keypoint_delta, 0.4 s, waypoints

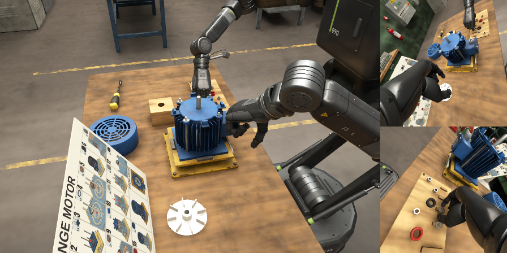R 54 679 982, 0 100 0, 3 0 -100, 12, tips 15 28 124, 15 66 125, 6 43 74, -10 40 66, -21 39 60. L 125 459 509, 0 100 0, 72 0 -69, 22, tips 15 -21 124, 15 -72 125, 6 -44 74, -10 -40 66, -21 -39 59. Base. Camera 702, -1 64 77, 100 1 0

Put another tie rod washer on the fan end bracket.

R500501500501500494500500507t500505500i499496500m500500500r500500500l500500500 L499500500498501503504501497t500500500i500499500m500500500r500500500l500500500 B500500500
